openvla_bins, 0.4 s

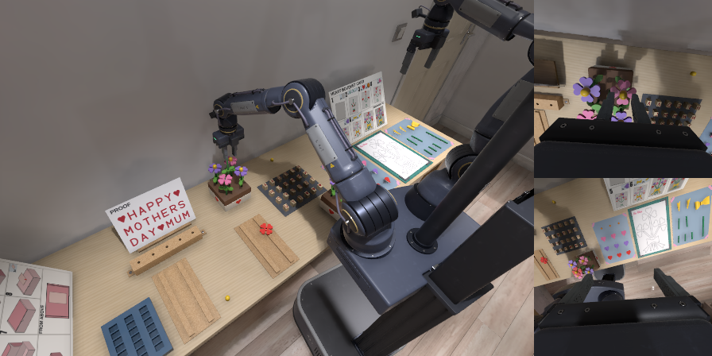R 521 -386 953, -4 69 72, 89 -30 34, 110. L -147 -92 1089, -5 68 73, 78 -43 45, 30. Base. Camera 924, 4 -69 -73

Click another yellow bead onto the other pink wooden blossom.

128 128 128 128 128 128 255 167 103 159 141 119 137 69 128 128 128
